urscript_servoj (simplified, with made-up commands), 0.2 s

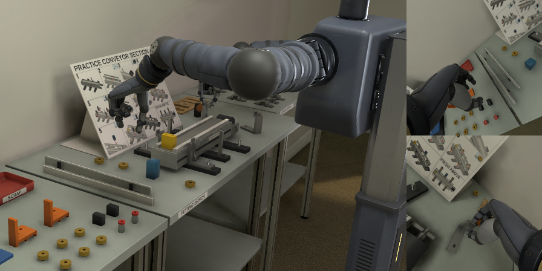R joints 68 49 -78 79 67 -47 17, 658 -279 79, 0 0 -100, 95 30 0, 8, tips 15 29 124, 15 61 125, 7 44 70, -10 40 62, -21 39 56. L joints 66 108 -67 132 73 -54 39, 389 430 221, 0 0 -100, -99 -11 0, 22, tips 15 -21 124, 15 -72 125, 6 -44 74, -10 -40 66, -22 -39 60. Torso joints 750. Base. Camera -524 1428 684, 54 -77 -33, -80 -59 7
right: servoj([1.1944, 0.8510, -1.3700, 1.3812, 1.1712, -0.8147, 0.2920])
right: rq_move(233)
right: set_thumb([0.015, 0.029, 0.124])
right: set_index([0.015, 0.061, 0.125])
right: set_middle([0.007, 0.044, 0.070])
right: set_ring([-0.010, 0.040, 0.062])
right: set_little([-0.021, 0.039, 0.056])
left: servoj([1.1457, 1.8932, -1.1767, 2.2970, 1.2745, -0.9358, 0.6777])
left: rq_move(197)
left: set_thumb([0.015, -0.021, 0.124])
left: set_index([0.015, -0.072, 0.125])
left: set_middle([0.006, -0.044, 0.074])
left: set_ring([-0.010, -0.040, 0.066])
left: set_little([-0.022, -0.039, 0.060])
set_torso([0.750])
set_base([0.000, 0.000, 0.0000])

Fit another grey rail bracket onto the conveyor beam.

right: servoj([1.2069, 0.8569, -1.3642, 1.3970, 1.1738, -0.8355, 0.2976])
right: rq_move(255)
right: set_thumb([0.016, 0.043, 0.120])
right: set_index([0.017, 0.047, 0.121])
right: set_middle([0.007, 0.044, 0.067])
right: set_ring([-0.010, 0.040, 0.059])
right: set_little([-0.020, 0.040, 0.054])
left: servoj([1.1459, 1.8949, -1.1774, 2.2976, 1.2750, -0.9343, 0.6770])
left: set_thumb([0.016, -0.021, 0.124])
left: set_index([0.015, -0.073, 0.125])
left: set_middle([0.006, -0.043, 0.073])
left: set_little([-0.021, -0.039, 0.059])
set_base([0.000, 0.000, 0.0002])
